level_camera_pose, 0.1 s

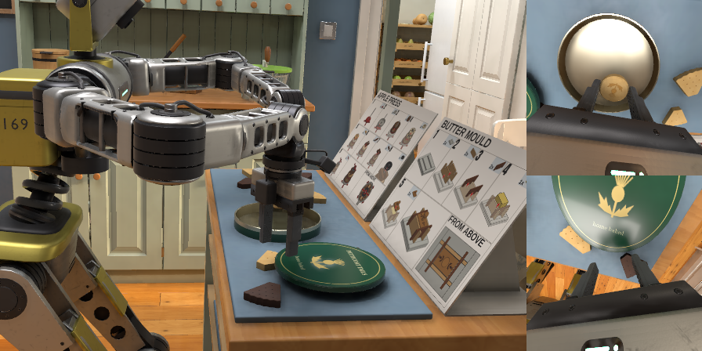R 45 380 964, 0 100 0, 62 0 -79, 60. L 62 395 1265, 0 100 0, 3 0 100, 49. Base. Camera 471, 1 26 96, 100 -5 0
R511595491500600500562500421060 L516599566500600500503500600049 B500500500

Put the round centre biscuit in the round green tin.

L514600564500600500484501599044
